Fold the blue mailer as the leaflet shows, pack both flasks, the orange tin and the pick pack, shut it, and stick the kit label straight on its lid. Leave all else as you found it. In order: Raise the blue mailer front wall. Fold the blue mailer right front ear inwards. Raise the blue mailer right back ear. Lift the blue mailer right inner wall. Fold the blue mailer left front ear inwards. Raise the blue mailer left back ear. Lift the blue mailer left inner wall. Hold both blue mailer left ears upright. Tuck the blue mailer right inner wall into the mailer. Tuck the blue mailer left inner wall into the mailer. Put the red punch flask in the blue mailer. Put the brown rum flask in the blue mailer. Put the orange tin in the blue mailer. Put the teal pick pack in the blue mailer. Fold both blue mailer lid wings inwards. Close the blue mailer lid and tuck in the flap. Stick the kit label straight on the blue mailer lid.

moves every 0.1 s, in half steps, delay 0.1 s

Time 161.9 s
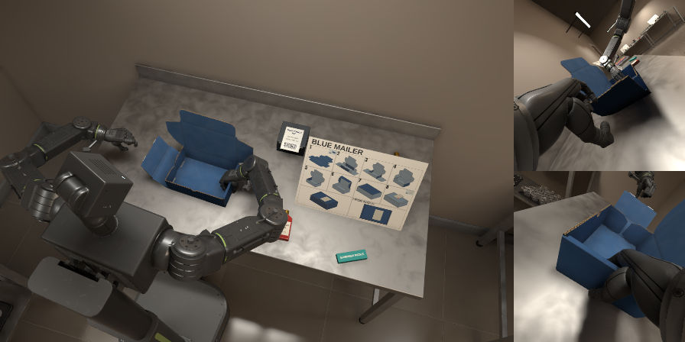C560 R475861432493598480406500534018t512524605i517553605m503557605r490552602l476554592e513792368 L378837467556583493418556509026t513487591i513434592m505463563r491466555l482467550e307787413

Lt502512512i501486513m499492527r500499521l501503511
Lt501519512i503482511m498467539r498477542l499493532
Lt501519506i504487505m499450531r498455541l496465539
Lt498511500m499457513r498447522l493444521
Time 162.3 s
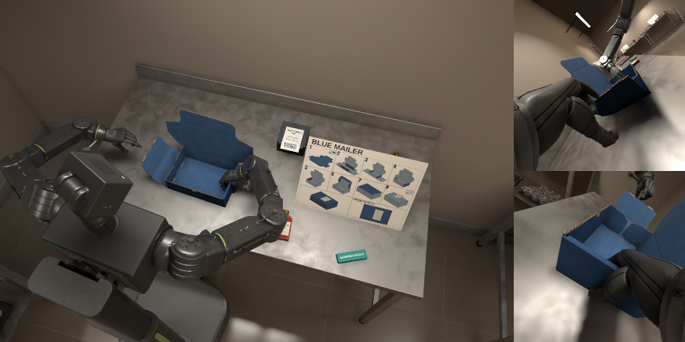C560 R475861432493598480406500534018t512524605i517553605m503557605r490552602l476554592e513792368 L378837467555583493418556509061t515503604i515415605m504444599r490456591l483466575e307787413

Lt498505499i502497499m500479501r500469504l494455503
Lm500492499r500485498l499481496
Lr500494499l501495498
Ll501497498
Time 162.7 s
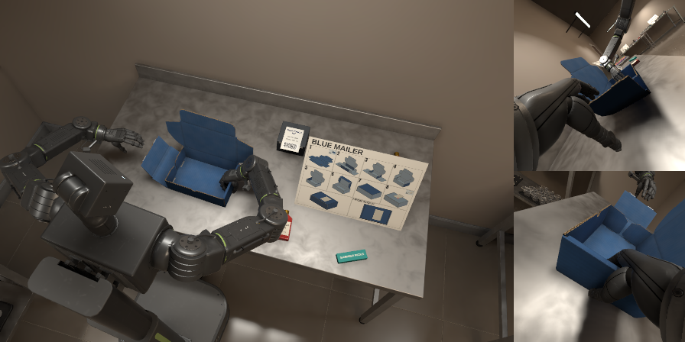C560 R475861432493598480406500534018t512524605i517553605m503557605r490552602l476554592e513792368 L378837467556583493418556509081t513511603i518411604m503411605r489411602l477415587e307787413

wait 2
L504504501t500497501i500501501m500501500l499500500
L506516500t500491501i500509501m500505500r500505500l499504502
L509534499i500508501e516528497
L513556498t500494500m500505500r500504500l500502501
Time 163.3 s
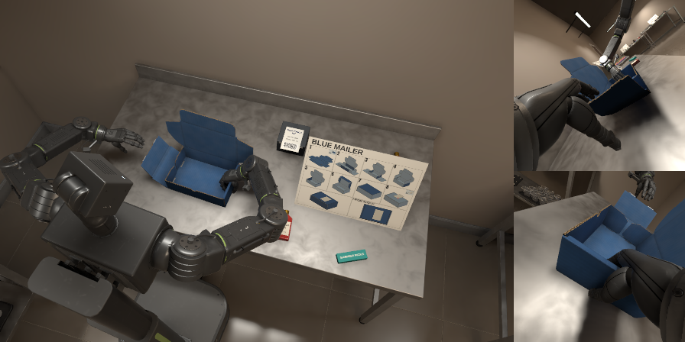C560 R475861432493598480406500534018t512524605i517553605m503557605r490552602l476554592e513792368 L378838467555583493418556509077t513505605i518417606m503413605r489413602l477419589e308788413

L518570496i500502500m500505500r500504500
L535562492500504500500t500498500i500501500m500501500r500505500
L555544484499510502500t499500500i500501500m500503500
L571518481499514502500t500501500
